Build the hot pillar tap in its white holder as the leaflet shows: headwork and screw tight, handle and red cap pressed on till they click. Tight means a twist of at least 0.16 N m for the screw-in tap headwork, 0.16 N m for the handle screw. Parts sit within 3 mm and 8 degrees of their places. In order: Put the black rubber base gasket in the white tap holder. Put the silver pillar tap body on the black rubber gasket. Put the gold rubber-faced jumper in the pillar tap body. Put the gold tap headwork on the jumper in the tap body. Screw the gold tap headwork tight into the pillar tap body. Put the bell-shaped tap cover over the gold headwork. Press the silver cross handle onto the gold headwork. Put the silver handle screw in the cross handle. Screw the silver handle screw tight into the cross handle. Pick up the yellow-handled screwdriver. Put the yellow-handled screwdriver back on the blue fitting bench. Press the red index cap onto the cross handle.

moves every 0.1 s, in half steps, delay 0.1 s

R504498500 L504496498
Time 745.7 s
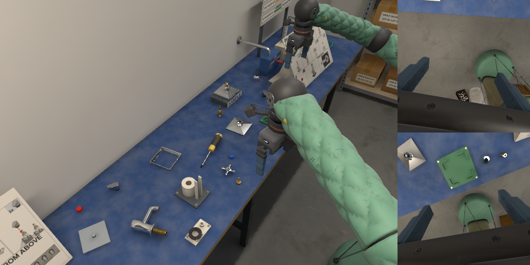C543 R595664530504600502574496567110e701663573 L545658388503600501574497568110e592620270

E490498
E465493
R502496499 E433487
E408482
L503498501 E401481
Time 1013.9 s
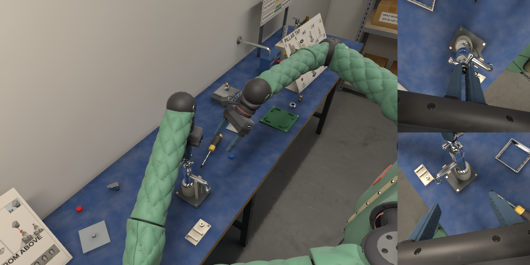C543 R514688438447583480461498592080e634656536 L484693425502600497595497468008e463682308

L501496497499574498500
L502496499499572498500
L502496499500570500500
L501496497500552500500
hold
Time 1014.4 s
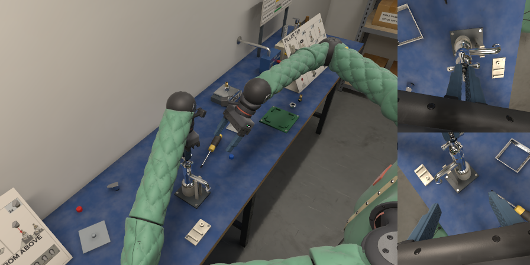C543 R514688438447583480461498592080e634656536 L485693424501600496550496413008e462680308

L502496499500504500500
hold
L502496499500500500507e504516507
Le504516507
hold
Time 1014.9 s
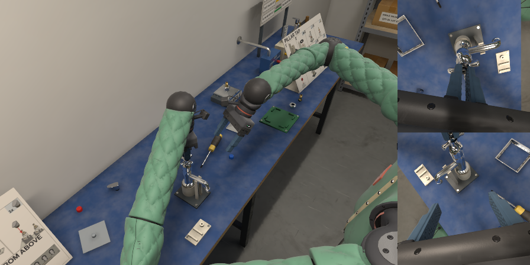C543 R514688437447583480461498592080e634656536 L485693424500600496540496409008e462680308

hold
hold
L502498499500500500497
hold
hold
L502496499500500500497
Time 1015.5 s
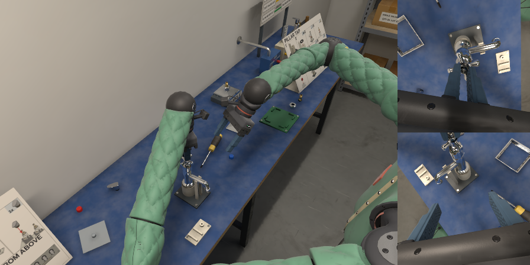C543 R514688437447583480461498592080e634656536 L485693424501600496540496409012e462681308

hold
L502496499501500502497
hold
hold
hold
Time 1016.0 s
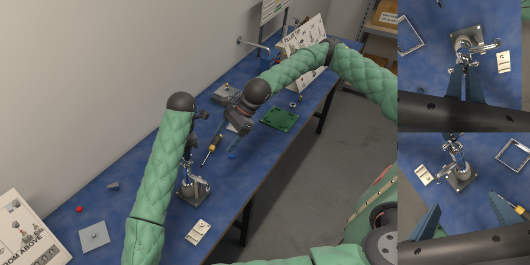C543 R514688437447583480461498592080e634656536 L485693424500600496540496409008e462681308

hold
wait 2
L504496498500504500500
L504496498500516500500
L502496499500526500500
L502496499500530500500
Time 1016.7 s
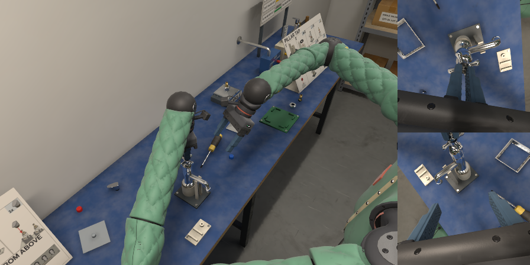C543 R514688437447583480461498592080e634656536 L485693423500600496533496406008e462681308

L501496497500532500500
L501496497502532499500
L502496499502532499500
L502496499500532500500
L502496499500532500500
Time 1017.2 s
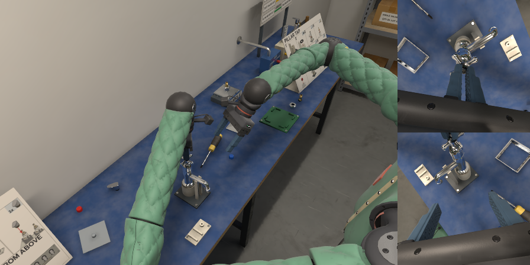C543 R514688437447583480461498592080e634656536 L485693423499600497505497400008e462680307

L502496499500530500500
L502496499500532500500
L502496499500532500500
L502496499500530500500
L502496499502532499500
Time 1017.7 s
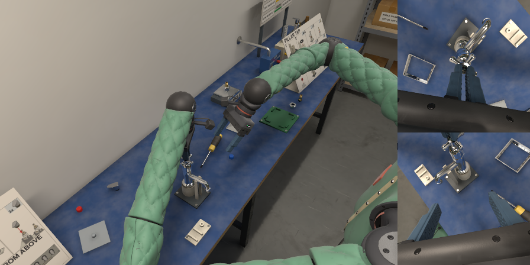C543 R514688437447583480461498592080e634656536 L485693422499600497476496403008e462679308

L502496499502532499500
L501496497500532500500
L502496499500532500500
L502496499500530500500
L502496499501526502500
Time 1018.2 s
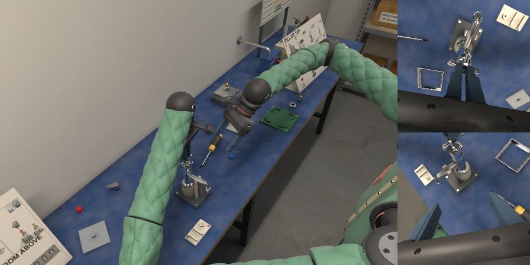C543 R514688437447583480461498592080e634656536 L484693422498600497449497414008e462678307

L502496499501516502500
hold
hold
L504496498500508500500
L504496498502530499500
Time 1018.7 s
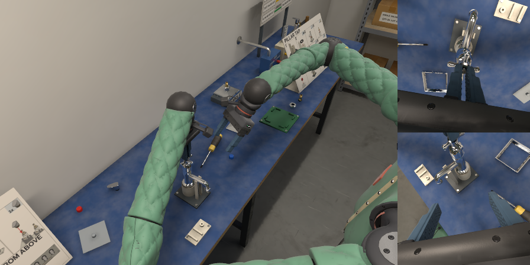C543 R514688437447583480461498592080e634656536 L484693422497600498441497419008e462677307

L502496499502552499500
L501496497500562500500
L502496499500564500500
L502496499500564500500
L502496499502556499500
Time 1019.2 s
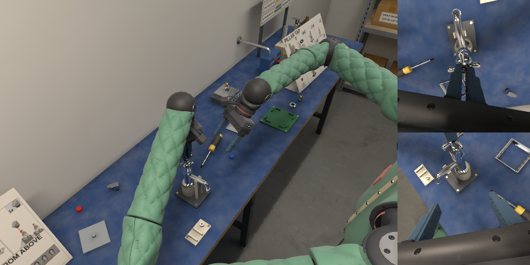C543 R514688437447583480461498592080e634656536 L483693421497600499410497456008e461676306

L502496499502534499500
hold
hold
L502498499500500500507
hold
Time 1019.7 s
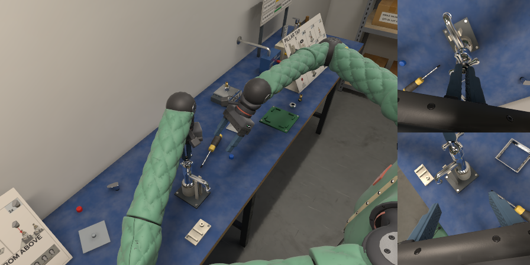C543 R514688437447583480461498592080e634656536 L483693421498600501403498476008e461676306

hold
hold
hold
L502496499500488500500
L502496499500454500500
L502496499500422500500
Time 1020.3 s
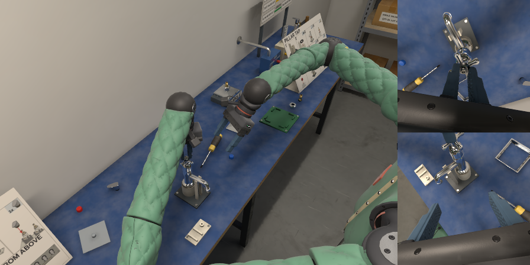C543 R514688437447583480461498592080e634656536 L483693421498600500404498473015e461676306

L502498499499408503500
L501498497499406503500
L501498497498406501500
L502496499500406500500
L502496499500404500500
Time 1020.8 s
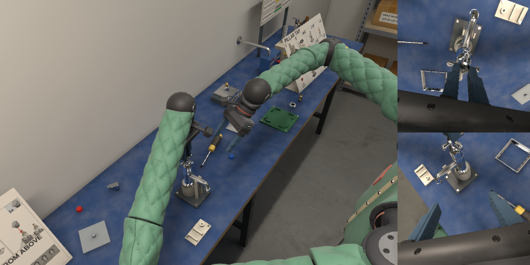C543 R514688437447583480461498592080e634656536 L484693422497600498443497418015e462678307

L502496499498406501500
L502498499498406501500
L502498499498406501500
L504498498498406501500
L504496498499406503500
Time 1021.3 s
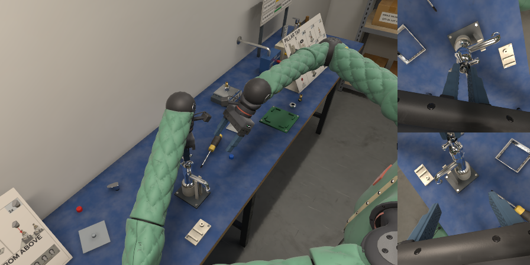C543 R514688437447583480461498592080e634656536 L484693423500600496535496406015e463682309

L502498499501406502500
L502498499500408500500
L502496499498406501500
L502496499498406501500
L502498499500404500500
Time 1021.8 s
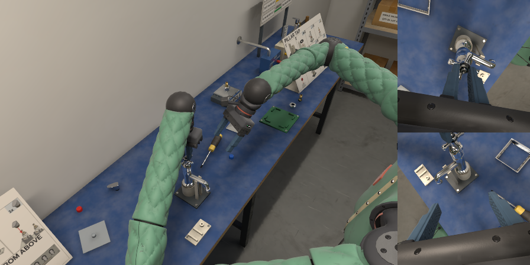C543 R514688437447583480461498592080e634656536 L484693425503600496593496465015e464686310

L501498497500412500500
L501496497498446501500
L502496499498478501500
hold
L504498498
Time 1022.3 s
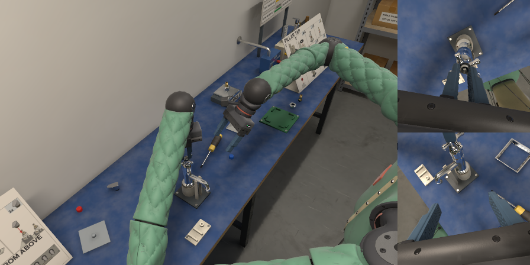C543 R514688437447583480461498592080e634656536 L483693425504600497597497524015e464687311

hold
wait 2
L502496499502500499497
hold
hold
L502498499501500502497
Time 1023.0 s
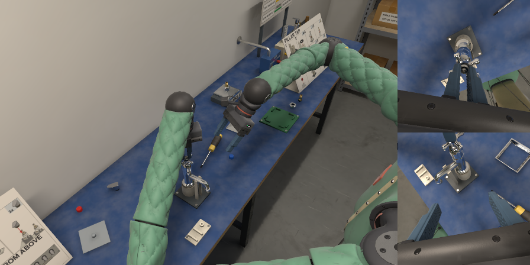C543 R514688438447583480461498592080e634656536 L483693425505600498597496524012e464688311

hold
L501498497498500501497
hold
L502498499500500500500
hold
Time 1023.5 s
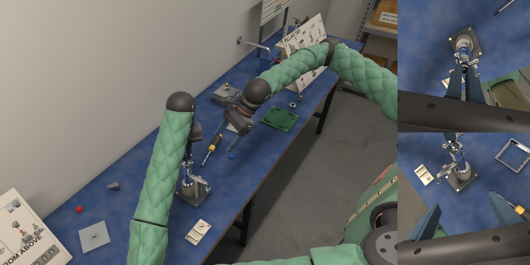C543 R514688438447583480461498592080e634656536 L483693425504600497597497524008e464687311

hold
hold
hold
L502498499500518500500
L501498497500550500500
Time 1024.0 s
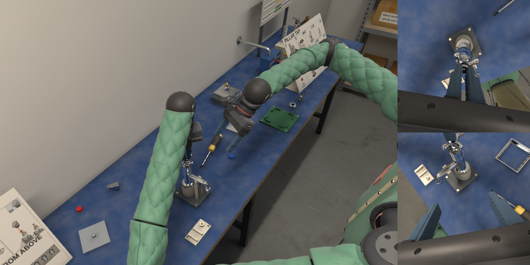C543 R514688438447583480461498592080e634656536 L483693425504600498597497523008e464687311

L501498497500574500500
L501498497502580499500
L502498499502582499500
L501496497500580500500
L501496497500582500500
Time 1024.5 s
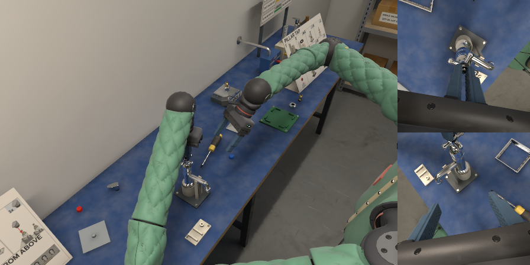C543 R514688438447583480461498592080e634656536 L484693425503600497593496464008e463685309

L502496499500582500500
L502496499500580500500
L502496499502580499500
L501496497502584499500
L501496497502584499500
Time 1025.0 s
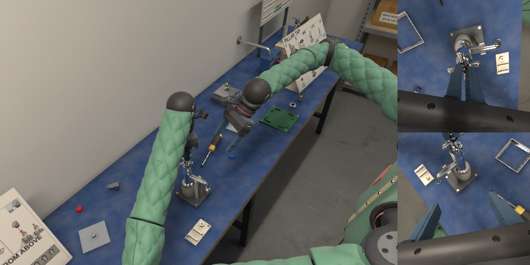C543 R514688438447583480461498592080e634656536 L485693424500600496545496411008e463681308

L502496499500582500500
L502496499500580500500
L502498499500582500500
L502496499502582499500
L502496499502584499500
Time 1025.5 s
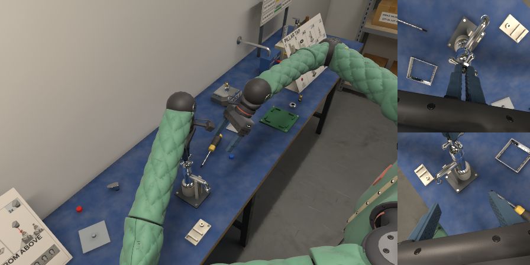C543 R514688437447583480461498592080e634656536 L484693422498600497465496407008e462679307

L501496497502582499500
L501496497500582500500
L502498499500582500500
L502498499500582500500
L502496499502564499500
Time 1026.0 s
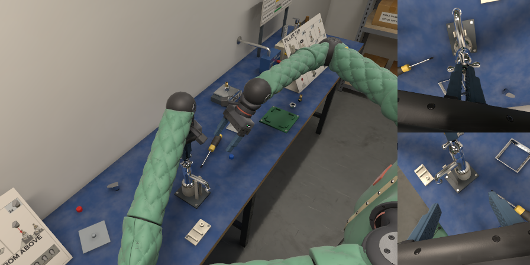C543 R514688437447583480461498592080e634656536 L483693421497600500410497456008e461676306

L502496499502532499500
hold
hold
L502498499500500500507
hold
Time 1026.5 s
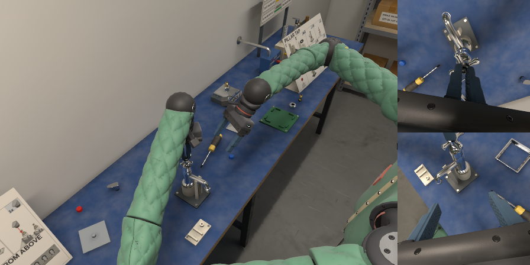C543 R514688437447583480461498592080e634656536 L482693421497600501403498477008e461676306

hold
hold
hold
L504496498500480500500
L504496498500442500500
L502496499498416501500
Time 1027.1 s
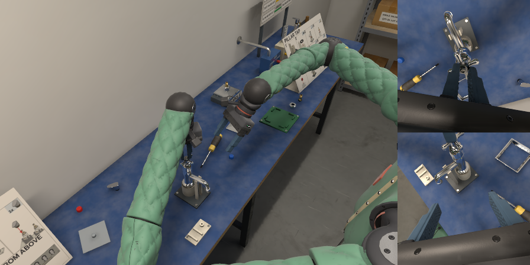C543 R514688437447583480461498592080e634656536 L483693421497600501406498467015e461676306

L502498499498406501500
L502498499499404503500
L502498499499406503500
L502496499500406500500
L502496499500404500500
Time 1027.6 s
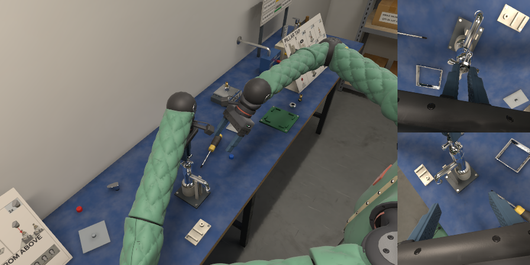C543 R514688437447583480461498592080e634656536 L484693422497600497463497407015e462679307

L501498497498406501500
L502498499498406501500
L502496499499406503500
L504496498499404503500
L504498498500406500500
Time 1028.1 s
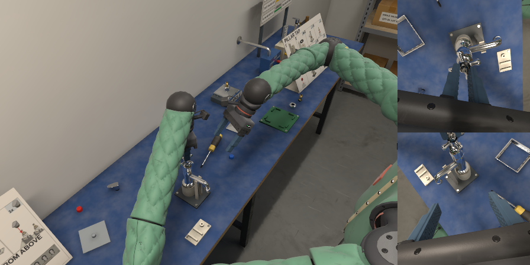C543 R514688438447583480461498592080e634656536 L484693424499600495547496412015e463682309

L504498498500408500500
L502496499498408501500
L502496499498406501500
L502498499498404501500
L502498499500406500500
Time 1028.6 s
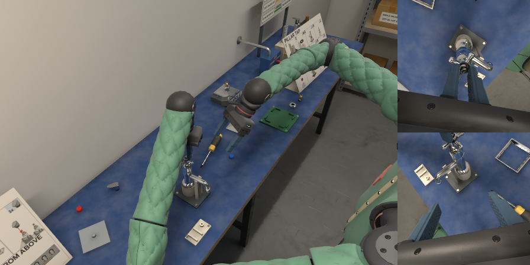C543 R514688438447583480461498592080e634656536 L484693425503600496597496478015e464686311

L502498499500420500500
L501498497500454500500
hold
L504496498500498500500
hold
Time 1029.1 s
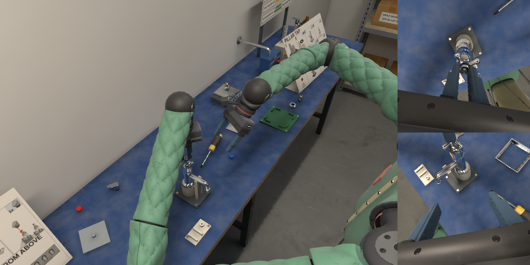C543 R514688437447583480461498592080e634656536 L483693425505600497597496523015e464688311

hold
hold
L502498499501500502497
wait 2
L501496497500500500497
L501496497500500500497
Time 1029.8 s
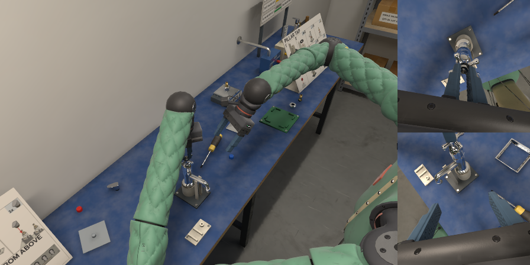C543 R514688438447583480461498592080e634656536 L483693425504600498597497523012e464688311

hold
L502496499500500500497
hold
hold
hold
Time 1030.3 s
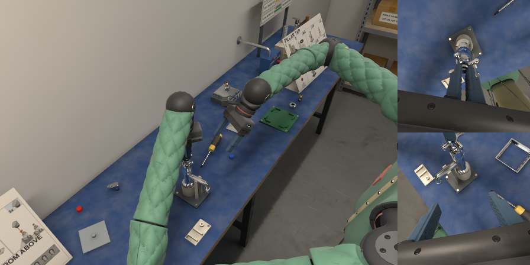C543 R514688438447583480461498592080e634656536 L483693425504600497597497523008e464687311

hold
hold
hold
hold
L502496499500514500500
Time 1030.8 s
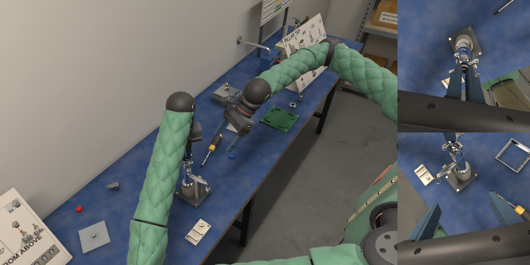C543 R514688438447583480461498592080e634656536 L483693425504600497597497523008e464687311

L502496499500544500500
L501496497500568500500
L501496497502580499500
L501496497502582499500
L502496499500582500500
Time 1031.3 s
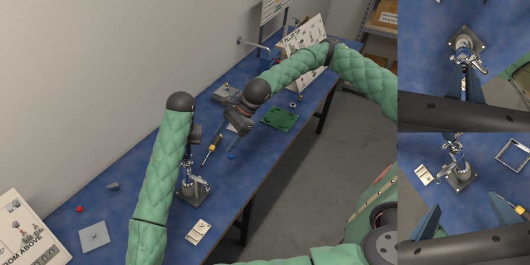C543 R514688438447583480461498592080e634656536 L484693425503600496598496481008e464685310

L502496499500580500500
L502496499502582499500
L501496497502582499500
L501496497502582499500
L502498499502580499500
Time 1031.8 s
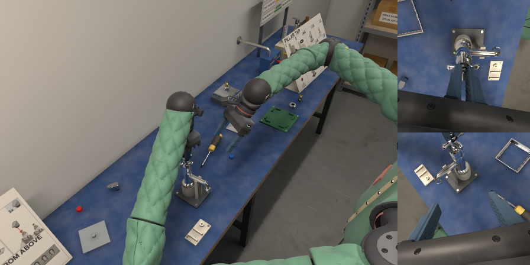C543 R514688438447583480461498592080e634656536 L484693424500600495558496419008e463682309

L502498499500582500500
L502496499500582500500
L502496499502582499500
L502496499502584499500
L501496497502582499500
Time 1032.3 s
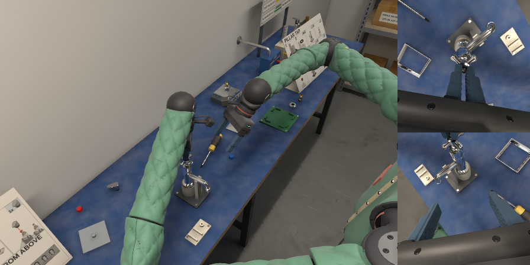C543 R514688438447583480461498592080e634656536 L484693423498600496489496401008e462679308

L502496499502580499500
L502496499502580499500
L502496499500582500500
L502496499500582500500
L502498499502580499500
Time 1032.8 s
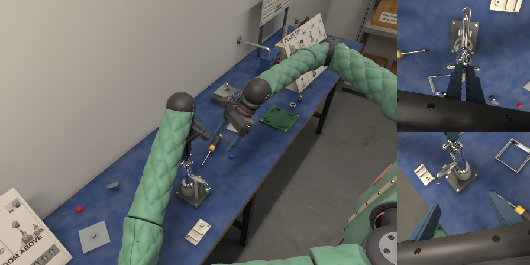C543 R514688437447583480461498592080e634656536 L483693421497600499424497436008e461677307

L502496499502570499500
L502496499502540499500
hold
hold
L502498499500500500507
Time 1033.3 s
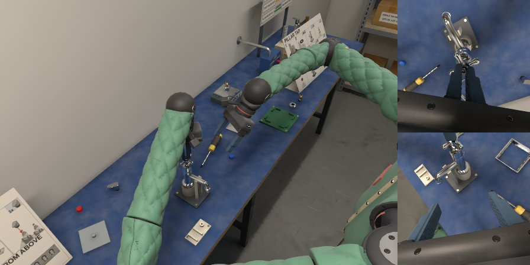C543 R514688437447583480461498592080e634656536 L483693421497600501403498477008e461676306

hold
hold
hold
hold
L504496498500486500500
L504496498500450500500
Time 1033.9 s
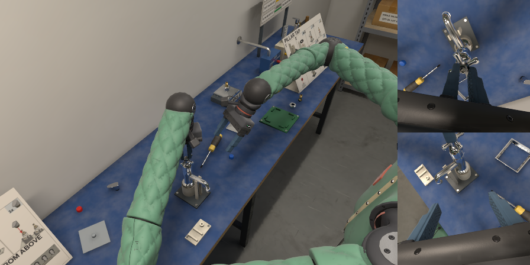C543 R514688437447583480461498592080e634656536 L482693421498600501403498476015e461676306

L502496499500420500500
L502498499498406501500
L502498499499406503500
L502498499499408503500
L501496497498406501500
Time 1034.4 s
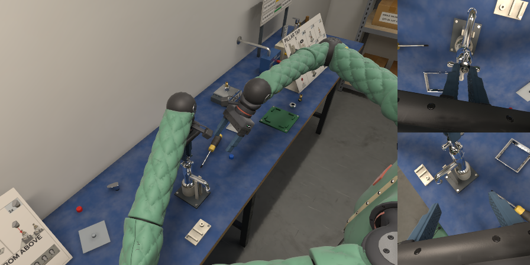C543 R514688438447583480461498592080e634656536 L484693422497600499444497417015e462678307

L501496497500404500500
L502498499500406500500
L504498498498406501500
L504496498498404501500
L502496499499404503500
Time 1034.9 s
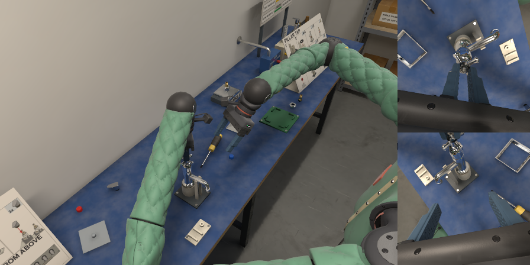C543 R514688437447583480461498592080e634656536 L485693423499600496526496404015e463682308

L502498499498404501500
L502498499498408501500
L502498499500406500500
L502496499501406502500
L504498498498406501500
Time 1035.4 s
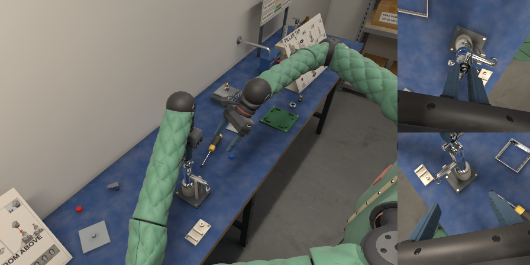C543 R514688438447583480461498592080e634656536 L484693425502600496591496458015e464686310

L504496498498404501500
L502496499500414500500
L501496497500446500500
hold
hold
